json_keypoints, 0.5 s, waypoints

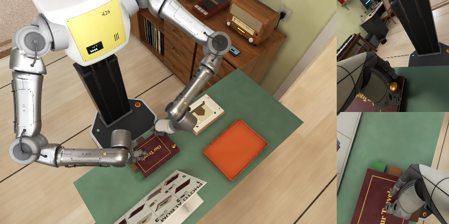R 515 -112 55, 24 67 -70, -23 -67 -71, 11, tips 15 31 134, 16 70 135, 7 47 80, -11 44 72. L 472 43 47, 1 -1 -100, 79 61 0, 36, tips 14 -25 134, 26 -77 136, 6 -76 135, -11 -43 71. Base. Camera 851 -246 1108, -38 32 -87, 63 78 1
{"right": {"points": [485.5, -192.1, 140.0, 518.2, -101.7, 66.5, 511.0, -122.4, 44.4], "thumb": [15.4, 31.2, 133.9], "index": [16.2, 70.1, 135.0], "middle": [6.9, 46.9, 80.4], "ring": [-10.8, 43.9, 71.7]}, "left": {"points": [470.0, 44.2, 167.2, 493.8, 60.1, 47.3, 449.7, 25.7, 47.0], "thumb": [14.3, -24.5, 133.9], "index": [25.9, -76.8, 135.6], "middle": [6.4, -76.3, 134.9], "ring": [-10.6, -43.1, 71.1]}, "base": [0.0, 0.0, 0.000]}

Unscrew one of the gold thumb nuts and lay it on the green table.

{"right": {"points": [484.7, -194.1, 133.3, 518.5, -99.3, 64.4, 508.1, -128.8, 32.9], "thumb": [15.7, 31.1, 133.9], "index": [12.2, 96.6, 136.9], "middle": [6.8, 46.8, 80.3], "ring": [-10.8, 43.9, 71.8]}, "left": {"points": [472.1, 39.9, 167.7, 497.2, 28.4, 47.6, 446.9, 52.2, 47.7], "thumb": [13.9, -24.2, 134.0], "index": [26.3, -76.9, 134.9]}, "base": [0.0, -0.1, 0.000]}
